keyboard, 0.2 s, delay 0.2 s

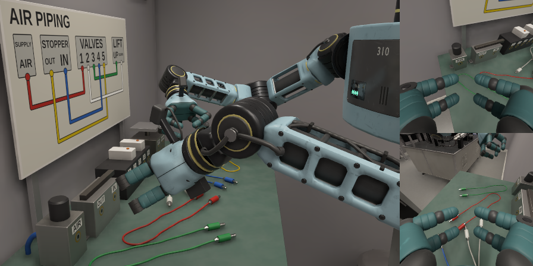R -29 223 836, 22 52 -82, -97 0 -26, 22, tips 19 -19 109, 19 19 109, -19 19 109, -19 -19 109. L -97 228 516, -70 58 43, 52 0 86, 22, tips 19 19 109, 19 -19 109, -19 -19 109, -19 19 109. Base. Camera 380, 0 25 97, 100 0 0

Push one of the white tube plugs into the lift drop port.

R> f30 k2 l1 x1
